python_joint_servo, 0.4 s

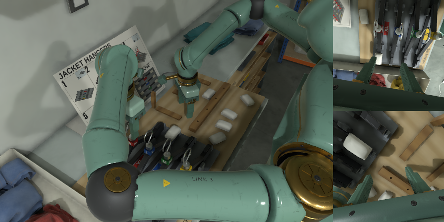R joints 113 21 -117 98 123 -79 44, 483 -82 113, 1 0 -100, 78 -63 0, 72. L joints 111 43 -90 99 140 -119 1, 504 211 253, 1 0 -100, -99 10 -1, 53. Torso joints 290. Base. Camera 132 580 807, 40 -60 -69, -84 -54 -1
right.servo_j([1.979, 0.364, -2.040, 1.717, 2.144, -1.376, 0.764])
right.gripper.move(0.072)
left.servo_j([1.946, 0.751, -1.565, 1.725, 2.450, -2.084, 0.019])
left.gripper.move(0.053)
torso.move(0.290)
base.move(0.000, 0.000, 0.000)

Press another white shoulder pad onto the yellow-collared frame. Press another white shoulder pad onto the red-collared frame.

right.servo_j([1.913, 0.539, -1.966, 1.776, 2.097, -1.479, 0.206])
left.servo_j([1.952, 0.534, -1.575, 1.868, 2.434, -1.977, 0.178])
left.gripper.move(0.050)
